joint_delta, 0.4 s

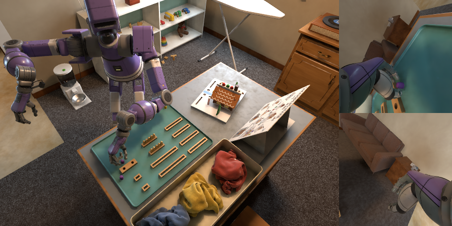R joints 141 86 -105 127 -118 80 -112, 458 -367 1002, 0 0 -100, 90 -43 0, 34, tips 15 22 125, 24 71 126, 6 71 125, -10 40 66. L joints 69 20 -39 94 28 -72 -18, 617 79 851, 31 28 -91, -63 78 2, 27, tips 15 -26 124, 24 -67 125, 7 -68 125, -10 -40 67. Torso joints 397. Base. Camera 1143 317 1816, -65 1 -76, 1 100 -1

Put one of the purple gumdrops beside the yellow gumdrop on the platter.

R500500500500500500500501t500500500i500500500m500500500r500500499 L494499498491496514498500t500500500i500500500m500500500r500500500 B500500500
